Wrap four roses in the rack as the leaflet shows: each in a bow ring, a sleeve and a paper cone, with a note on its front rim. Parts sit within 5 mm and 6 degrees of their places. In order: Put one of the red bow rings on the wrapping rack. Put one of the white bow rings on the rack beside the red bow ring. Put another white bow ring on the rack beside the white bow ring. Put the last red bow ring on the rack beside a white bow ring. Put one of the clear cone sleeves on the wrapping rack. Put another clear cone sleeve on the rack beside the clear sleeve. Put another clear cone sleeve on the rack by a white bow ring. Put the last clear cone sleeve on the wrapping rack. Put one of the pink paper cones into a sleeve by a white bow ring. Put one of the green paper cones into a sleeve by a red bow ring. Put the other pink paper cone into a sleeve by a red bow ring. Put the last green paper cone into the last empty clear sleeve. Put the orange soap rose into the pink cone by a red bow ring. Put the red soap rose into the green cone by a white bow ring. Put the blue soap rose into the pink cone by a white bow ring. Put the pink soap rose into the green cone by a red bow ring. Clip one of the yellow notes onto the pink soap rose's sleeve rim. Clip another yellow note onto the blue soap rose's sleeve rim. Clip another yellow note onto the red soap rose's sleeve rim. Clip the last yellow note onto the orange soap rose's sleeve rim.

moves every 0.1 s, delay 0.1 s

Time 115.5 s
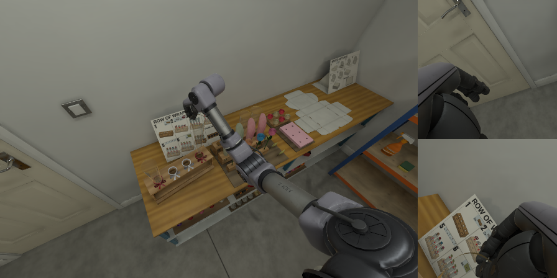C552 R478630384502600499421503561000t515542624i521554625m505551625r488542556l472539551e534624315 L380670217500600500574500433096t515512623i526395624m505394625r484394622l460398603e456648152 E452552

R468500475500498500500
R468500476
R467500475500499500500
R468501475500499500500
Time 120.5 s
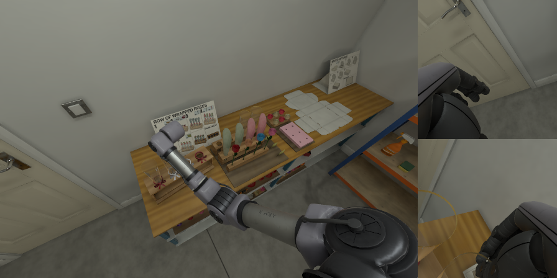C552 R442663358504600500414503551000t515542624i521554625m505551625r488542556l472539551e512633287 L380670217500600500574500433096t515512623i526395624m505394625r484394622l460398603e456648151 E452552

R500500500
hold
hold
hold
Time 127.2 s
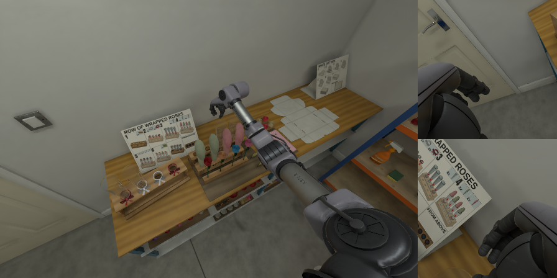C552 R513656412502600498425502567023t515528624i522566625m505566625r489540566l473538559e558620323 L383673216500600500574500433096t515512623i526395624m505394625r484394622l460398603e459652150 E452552

hold
hold
hold
R501504500
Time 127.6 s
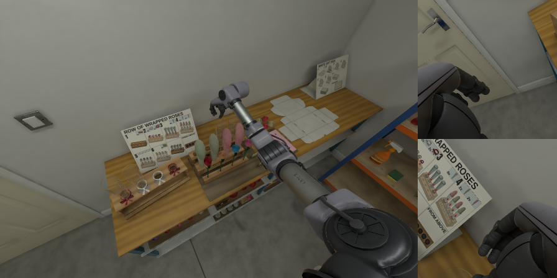C552 R513655412502600498425503567023t515528624i522566625m505566625r489540566l473538559e558620323 L383673216500600500574500433096t515512623i526395624m505394625r484394622l460398603e459652150 E452552

R501509500
R501514499
R501515499
R501515499500501500500
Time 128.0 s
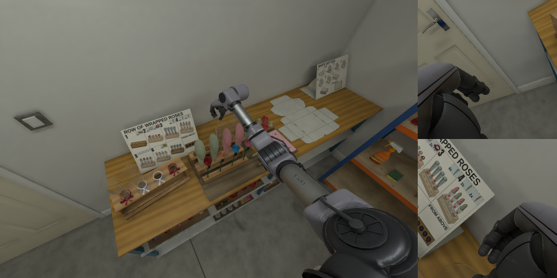C552 R514660412502600498426503567023t515528624i522566625m505566625r489540566l473538559e558621323 L383673216500600500574500433096t515512623i526395624m505394625r484394622l460398603e459652150 E452552

R501514500
R500514500
R500514500
R500513500
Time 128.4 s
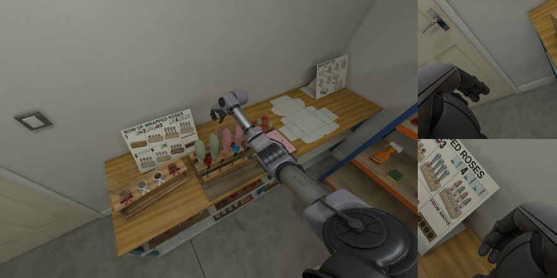C552 R514667412502600498426503567023t515528624i522566625m505566625r489540566l473538559e558623321 L383673216500600500574500433096t515512623i526395624m505394625r484394622l460398603e459652150 E452552

R500510500
R500505500
R500502500
hold
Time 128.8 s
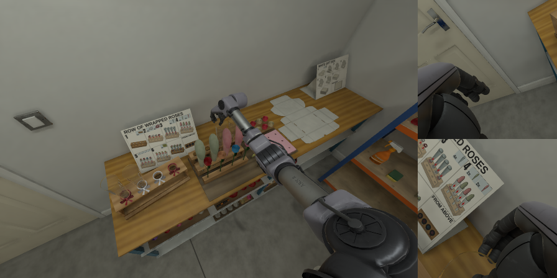C552 R514669412502600498426503567023t515528624i522566625m505566625r489540566l473538559e557623321 L383673216500600500574500433096t515512623i526395624m505394625r484394622l460398603e459652150 E452552

hold
R499499500t500502500i500498500m500498500
R498499500t500505500i500495500m500495500
Rm500495500
Rt500505500i500495500m500494500
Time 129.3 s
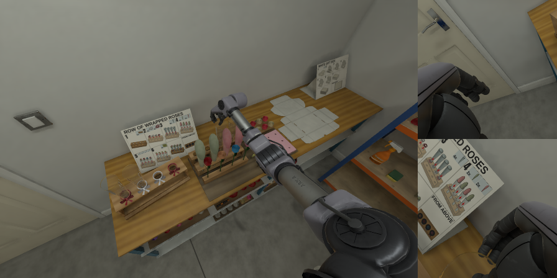C552 R514669412502600498426503567018t515530624i522564625m505563626r489540566l473538559e557623321 L383673216500600500574500433096t515512623i526395624m505394625r484394622l460398603e459652150 E452552

Rt500504500i500495500m500494500
Rt500504500i500495500m500494500
Rt500504500i499495500m500494500
Rt500505500i499495500m500495500
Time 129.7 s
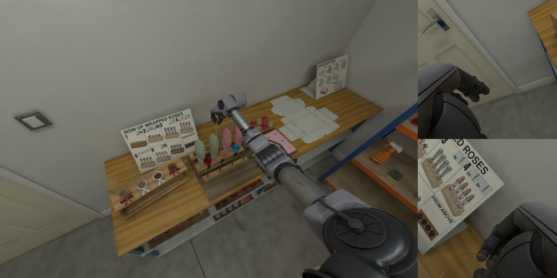C552 R513669412502600498426503567006t515536624i521558625m505556626r489540566l473538559e557623321 L383673216500600500574500433096t515512623i526395624m505394625r484394622l460398603e459652150 E452552

Rt500505500i499494500
Rt500505500
Rt500504498i500497498m500497498
R500500500t501508496i500496497m500495497r500500497l500500498
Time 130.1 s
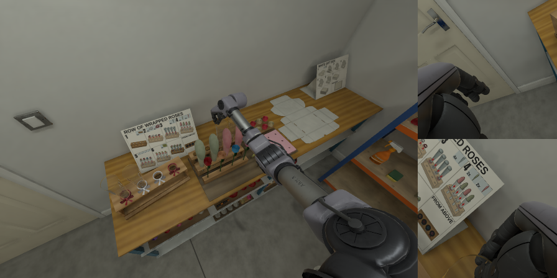C552 R513669412502600498426503567000t515540625i521553626m505552626r489540566l473538559e557623321 L383673216500600500574500433096t515512623i526395624m505394625r484394622l460398603e459652150 E452552

Rt501510496i500496497m500495497
Rr500500497l500500497
Rt501509497i500495498r500500497
Rl500500498
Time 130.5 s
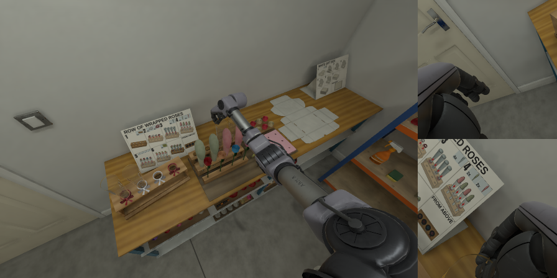C552 R513669412502600498426503567000t515541624i521553625m505550625r489540563l473538557e557623321 L383673216500600500574500433096t515512623i526395624m505394625r484394622l460398603e459652150 E452552

Rr500500497l500500498
hold
Rr500501497l500501498
hold
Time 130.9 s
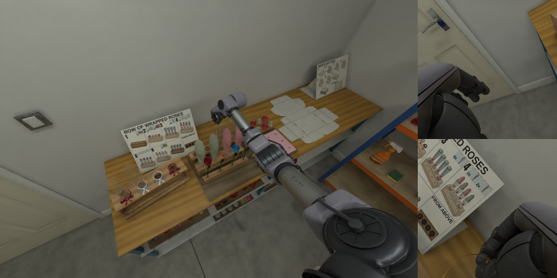C552 R513669412502600498426503567000t515541624i521553625m505550625r489540559l473538554e557623321 L383673216500600500574500433096t515512623i526395624m505394625r484394622l460398603e459652150 E452552

Rr500501498l500501498
R500499500
R500496500
R501493500r500502499l500501499
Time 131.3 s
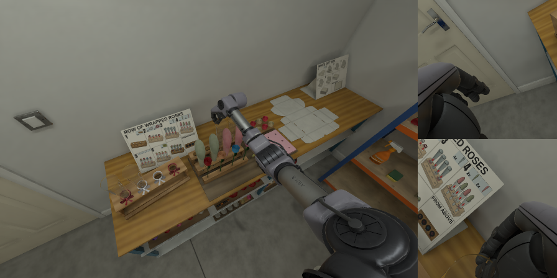C552 R513669412502600498426503567000t515541624i521553625m505550625r488541556l473539552e557623321 L383673216500600500574500433096t515512623i526395624m505394625r484394622l460398603e459652150 E452552

R501489500
R501487500
R501484500
R500481500
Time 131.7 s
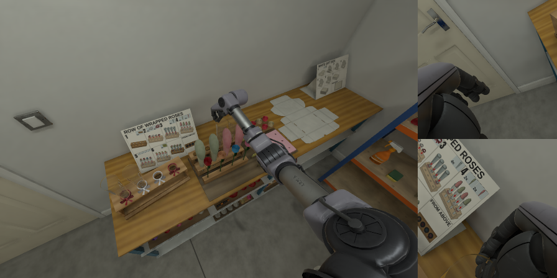C552 R514664412502600498426503567000t515541624i521553625m505550625r488543556l472540551e558623321 L383673216500600500574500433096t515512623i526395624m505394625r484394622l460398603e459652150 E452552

R500478500
R500475500
R500472500
R500470500
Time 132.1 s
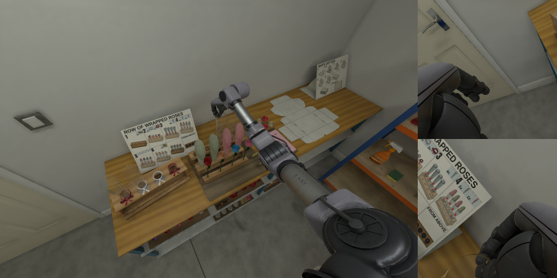C552 R514653412502600499426503567000t515541624i521553625m505550625r488543556l472540551e560620323 L383673216500600500574500433096t515512623i526395624m505394625r484394622l460398603e459652150 E452552

R498470499
R496472498
R489476493
R482480488500499500500
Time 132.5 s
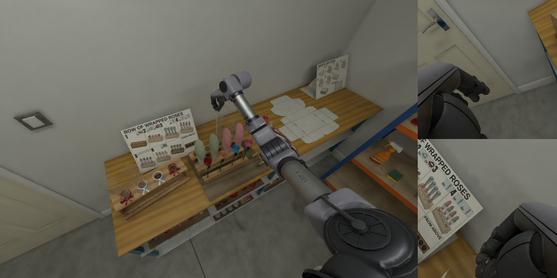C552 R512641410502600499426502567000t515541624i521553625m505550625r488543556l472540551e558617325 L383673216500600500574500433096t515512623i526395624m505394625r484394622l460398603e459652150 E452552

R475487483
R472491481500498500500
R471493480
R471494480499499500500
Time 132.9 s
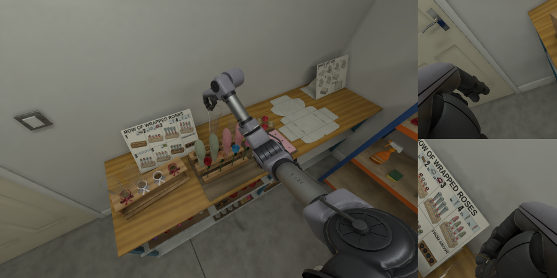C552 R500636402502600499425502566000t515541624i521553625m505550625r488543556l472540551e552620323 L383673216500600500574500433096t515512623i526395624m505394625r484394622l460398603e459652150 E452552

R471495480499499500500
R470494480500498500500
R470496479
R469497478500499500500
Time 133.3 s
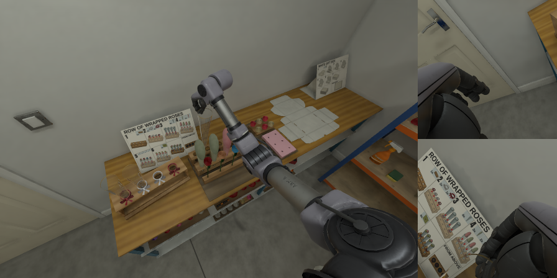C552 R489634395502600499423502564000t515541624i521553625m505550625r488543556l472540551e545622320 L383673216500600500574500433096t515512623i526395624m505394625r484394622l460398603e459652150 E452552

R468498478499498500500
R467499478
R467500477500499500500
R468501477500499500500
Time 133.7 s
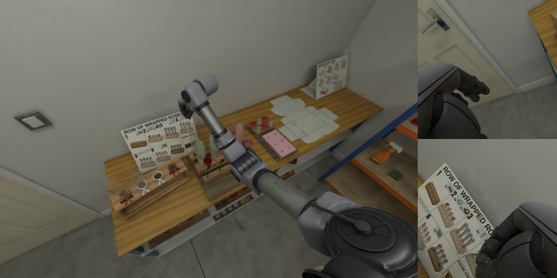C552 R475633385502600498422503563000t515541624i521553625m505550625r488543556l472540551e533624314 L383673216500600500574500433096t515512623i526395624m505394625r484394622l460398603e459652150 E452552

R467501476500498500500
R466500476500498500500
R467500476500498500500
R468500476
